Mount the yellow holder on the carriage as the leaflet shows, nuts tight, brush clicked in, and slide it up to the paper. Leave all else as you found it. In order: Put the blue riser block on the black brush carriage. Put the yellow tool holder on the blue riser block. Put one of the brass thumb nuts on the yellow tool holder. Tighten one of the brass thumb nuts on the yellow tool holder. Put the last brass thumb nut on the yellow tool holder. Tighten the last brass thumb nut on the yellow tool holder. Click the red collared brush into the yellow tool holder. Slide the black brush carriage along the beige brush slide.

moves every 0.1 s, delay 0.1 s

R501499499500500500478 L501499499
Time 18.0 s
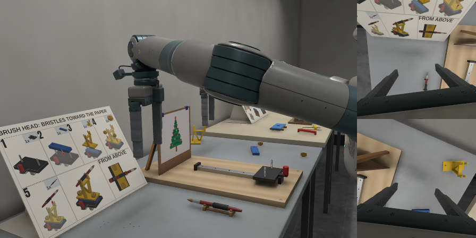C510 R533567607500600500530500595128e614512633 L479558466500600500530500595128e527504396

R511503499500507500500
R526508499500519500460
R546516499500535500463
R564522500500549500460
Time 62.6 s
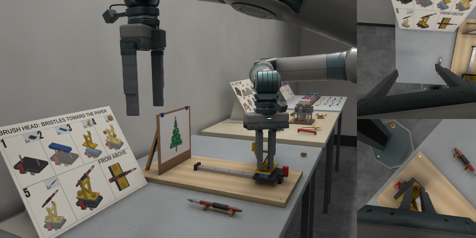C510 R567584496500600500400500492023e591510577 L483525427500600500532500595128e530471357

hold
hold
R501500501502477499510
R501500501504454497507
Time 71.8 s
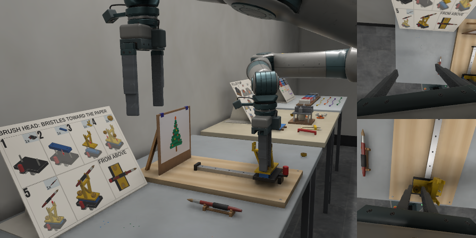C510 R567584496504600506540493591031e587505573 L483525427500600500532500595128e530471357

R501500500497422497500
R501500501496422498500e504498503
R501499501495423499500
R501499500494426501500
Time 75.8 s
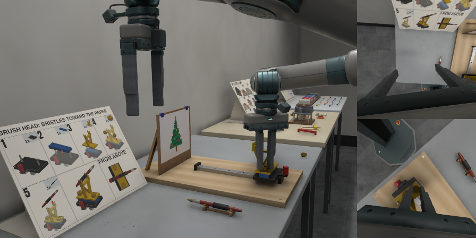C510 R567584496500600500401500484024e593520577 L483525427500600500532500595128e530471357

R501500500500507500500
hold
hold
hold
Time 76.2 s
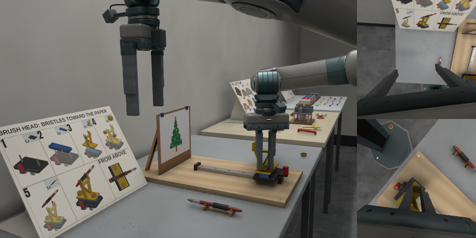C510 R567584496500600500400500494024e593520577 L483525427500600500532500595128e530471357

R501500500502476498510
R501500500504451496507
R501500500504432495500e487489489
R501499500503426495500
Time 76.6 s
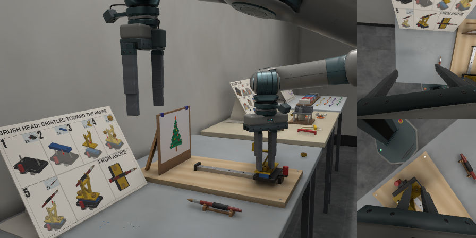C510 R567584496502600503406502466031e592520576 L483525427500600500532500595128e530471357

R501499500501424495500
R501498500499423495500
R501499500498423496500e498491499
R501499500497423496500
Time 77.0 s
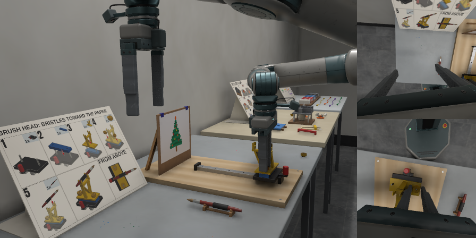C510 R567584496504600506461507408031e588516573 L483525427500600500532500595128e530471357

R501499500497423496500
R501499500497423495500
R501499500498423495500
R501499500498423495500e498493499
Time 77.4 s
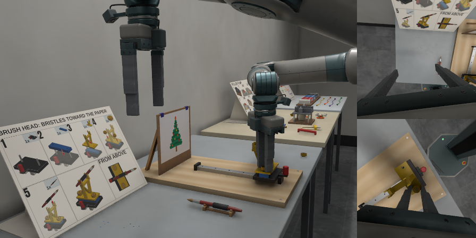C510 R567584496504600506542504409031e588514573 L483525427500600500532500595128e530471357

R501499500497422496500
R501499500497422495500
R502499501497423495500e500494500
R502499501497423495500
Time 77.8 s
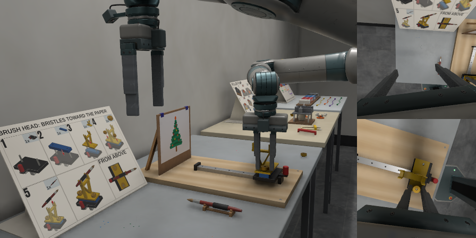C510 R567584496503600506595499470031e588512573 L483525427500600500532500595128e530471357

R501499500497423495500
R501500500497423495500e499494499
R501500500497423496500
R501499500497423496500
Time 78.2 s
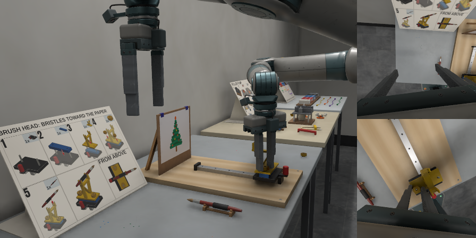C510 R567584496504600506586494550031e588510573 L483525427500600500532500595128e530471357

R501499500498423496500
R501499500498423495500e498492499
R501499500498423495500
R501499500497423496500
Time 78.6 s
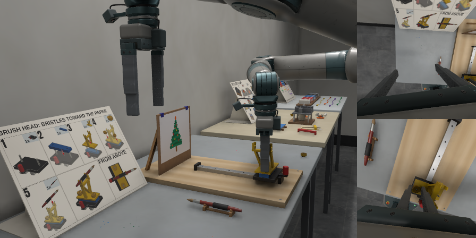C510 R567584496503600506520493598031e587508573 L483525427500600500532500595128e530471357

R501499500496423497500
R501499500495423499500e508496510
R501499500494425501500
R501499500494441502500
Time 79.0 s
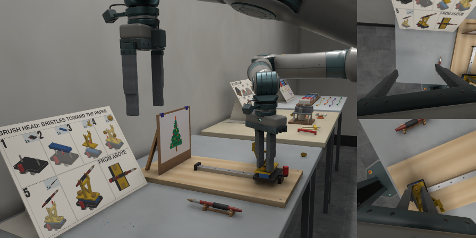C510 R567584496502600504441498581031e588507574 L483525427500600500532500595128e530471357

R501500500496463501500
hold
hold
hold
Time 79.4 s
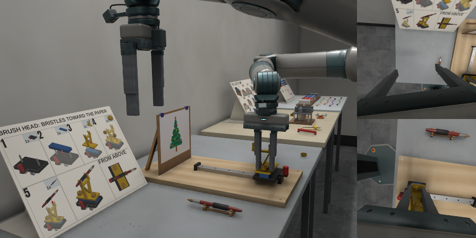C510 R567584496500600500414500550031e591506577 L483525427500600500532500595128e530471357

hold
R501499500500523500469
R501499500500547500500
R501499500500566500500e500505499
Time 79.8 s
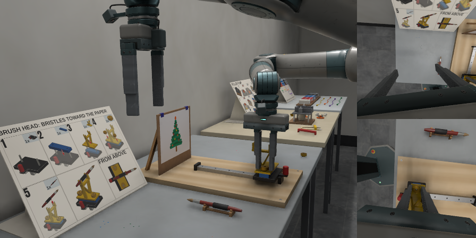C510 R567584496500600500419500558023e591506577 L483525427500600500532500595128e530471357

R501499500500573500500
R501499500500576500500
R501499500500577500500
R501499500500577500500
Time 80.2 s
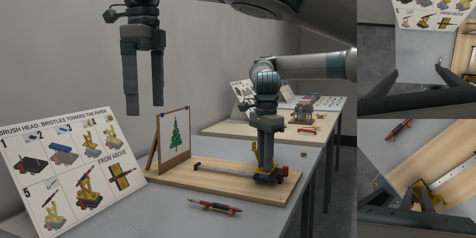C510 R567584496500600500483500599023e591508577 L483525427500600500532500595128e530471357

R501499500500577500500e500506499
R501499500500577500500
R501499500500578500500
R501499500500578500500
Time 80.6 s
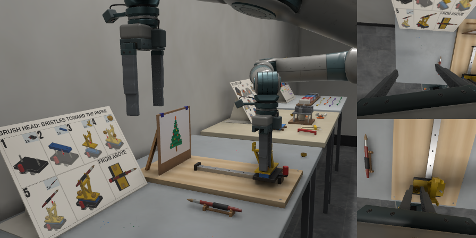C510 R567584496500600500561500579023e592511577 L483525427500600500532500595128e530471357

R501499500500578500500
R501499500500577500500e501506501
R501499500500577500500
R501499500500577500500
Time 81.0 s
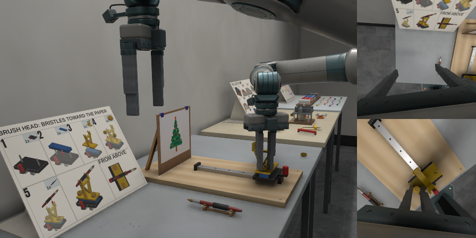C510 R567584496500600500600500507023e592514577 L483525427500600500532500595128e530471357

R501499500500578500500
R502499500500578500500
R502499500500578500500e501508500
R502499500500577500500
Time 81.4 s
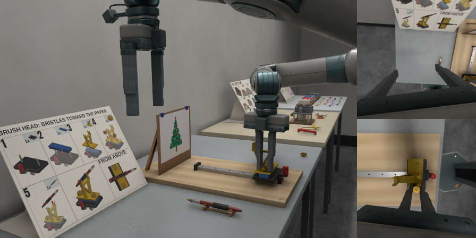C510 R567584496500600500572500431023e592516577 L483525427500600500532500595128e530471357

R502499500499577500500
R502499500499577500500
R502499500499578500500e502509499
R502499500500578500500
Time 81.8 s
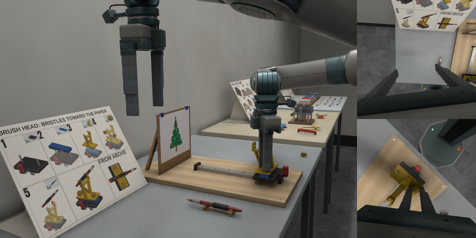C510 R567584496500600500497500400023e592519577 L483525427500600500532500595128e530471357

R502499500500577500500
R502499500500577500500
R502499500500577500500
R501499500500577500500e502510500
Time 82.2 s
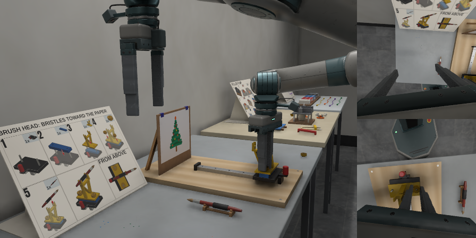C510 R567585496500600500424500435023e593522576 L483525427500600500532500595128e530471357

R501499500500561501500
R501499500500538501500
R501499500500518501500
hold
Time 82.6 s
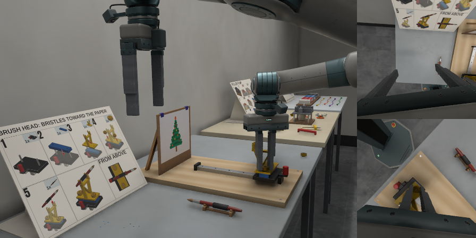C510 R567585496500600500400500491023e593524576 L483525427500600500532500595128e530471357

hold
hold
R501499500502476499510
R501499500504452497507
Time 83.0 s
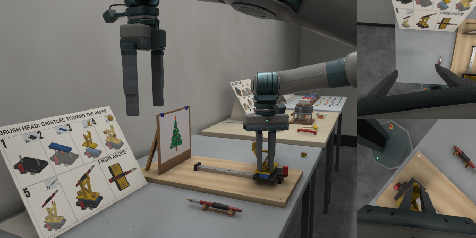C510 R567585496500600500400500493029e593525576 L483525427500600500532500595128e530471357

R501499500504433496500
R501500500503426495500e489485493
R501500500501424495500e491473497
R501499500499423495500
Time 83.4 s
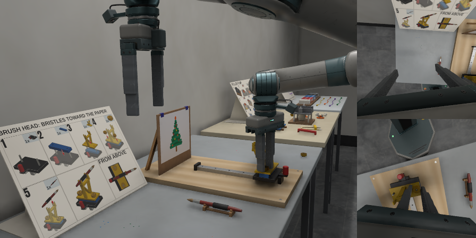C510 R567585496503600505427506432030e590522574 L483525427500600500532500595128e530471357

R501498501498423495500e496476500
R501499501498423495500
R501499500497423496500
R501499500497423495500
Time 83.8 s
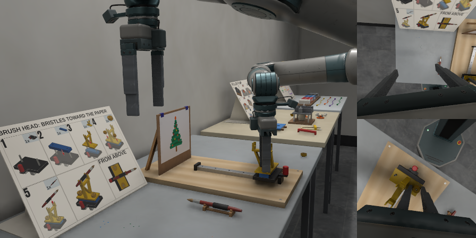C510 R567585496504600506501506400030e588514573 L483525427500600500532500595128e530471357

R502499500497423495500
R501499500497423495500e500494501
R501499500497422495500
R501499500497422495500
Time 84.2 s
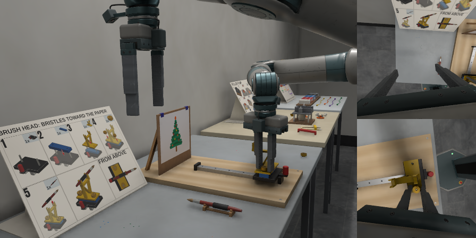C510 R567585496504600506567502426030e588513573 L483525427500600500532500595128e530471357

R501499500497423496500e500493500
R501499500497423496500
R501499500497423496500
R501500500498423495500
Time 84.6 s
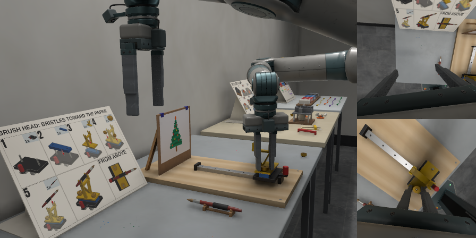C510 R567584496503600506599496511030e588510573 L483525427500600500532500595128e530471357

R501500501498423495500e499493500
R501499500498423495500
R501499500497423495500
R501499500497423495500
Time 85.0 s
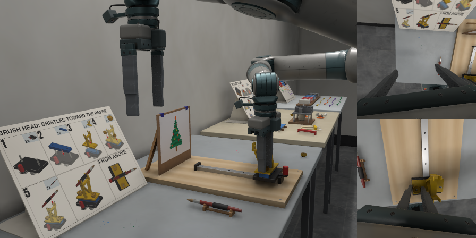C510 R567585496503600506558493581030e587508573 L483525427500600500532500595128e530471357

R501499500497423495500e500493501
R501499500497422497500
R501499500496422498500
R501499500495423500500
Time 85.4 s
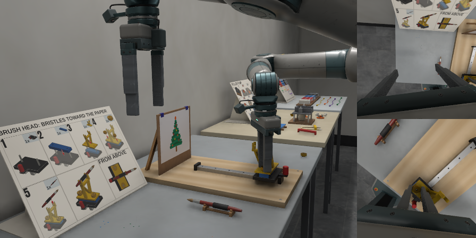C510 R567585496503600505479495598030e587506573 L483525427500600500532500595128e530471357

R501499500494426501500
R501499500495442501500
R501499500497463501500
hold
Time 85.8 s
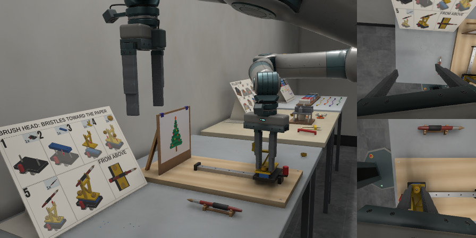C510 R567585496500600501418500558030e590506576 L483525427500600500532500595128e530471357

hold
hold
hold
R501499500500524500470e500501500
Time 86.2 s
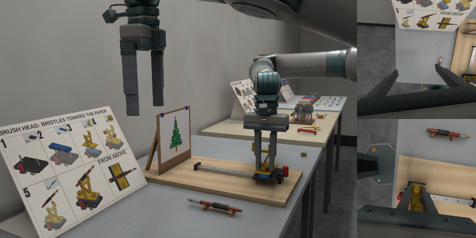C510 R567584496500600500413500549030e591506577 L483525427500600500532500595128e530471357

R501500500500547500500
R501500500500567500500e501504502
R501500500500574500500
R501500500500577500500
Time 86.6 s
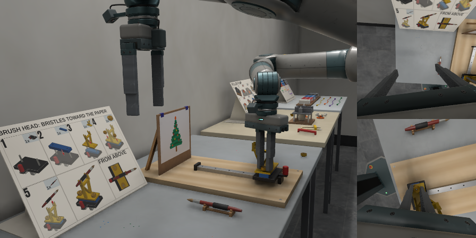C510 R567584496500600500445500584022e591507577 L483525427500600500532500595128e530471357

R501500500500578500500
R501500500500579501500
R501500500500579501500e502509502
R501500500500579501500
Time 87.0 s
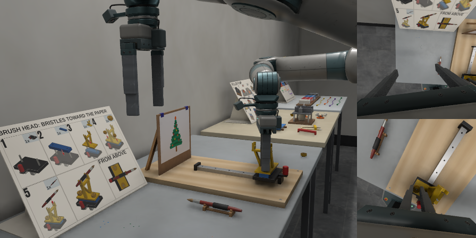C510 R567585496500600500526500597022e591509577 L483525427500600500532500595128e530471357

R501500500500578501500
R501500500500578500500e501506501
R501500500500578500500
R501500500500579500500
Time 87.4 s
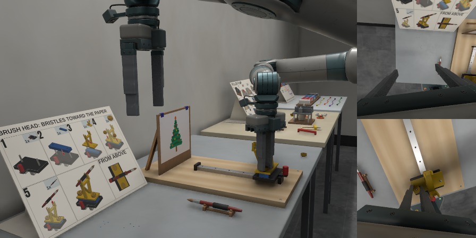C510 R567585496500600500590500544022e591512577 L483525427500600500532500595128e530471357

R502500500500579500500
R502500500500579500500
R502500501500579500500
R502500500500579500500e501508499
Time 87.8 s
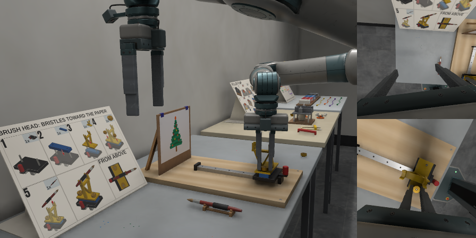C510 R567585496500600500592500462022e592514577 L483525427500600500532500595128e530471357

R502500500500578500500
R502500500500578500500
R502500500500578500500
R502500500500579500500
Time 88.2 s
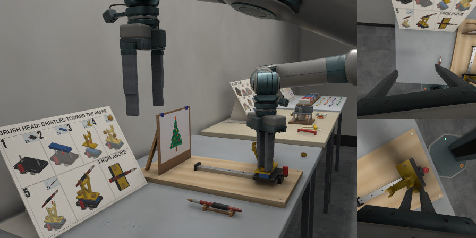C510 R567585496500600500533500406022e592517577 L483525427500600500532500595128e530471357

R502500500500579500500e501508499
R502500500500580500500
R501500500500580500500
R501500500500581500500
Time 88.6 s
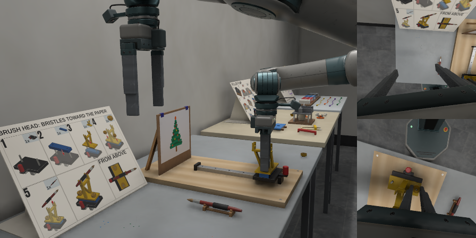C510 R567585496500600500462500408022e593520577 L483525427500600500532500595128e530471357

R500500501500577500500
R501500501500557500500
R501500501500534500500
hold
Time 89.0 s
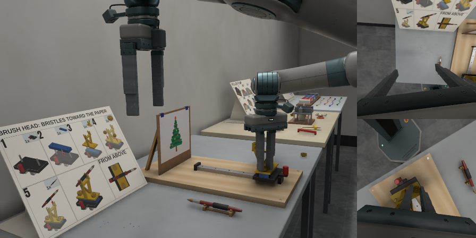C510 R567585496500600500406500467023e593523577 L483525427500600500532500595128e530471357

hold
hold
hold
hold
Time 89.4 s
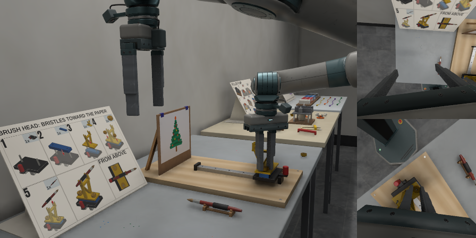C510 R567585496500600500403500474023e593524577 L483525427500600500532500595128e530471357

R502500500500515500500
R502500500500527500500e500502499
R502500500500527500500
hold
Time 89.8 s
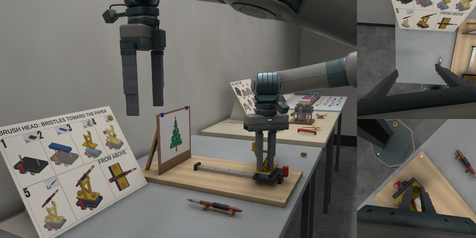C510 R567585496500600500401500488024e593524577 L483525427500600500532500595128e530471357

hold
hold
hold
hold
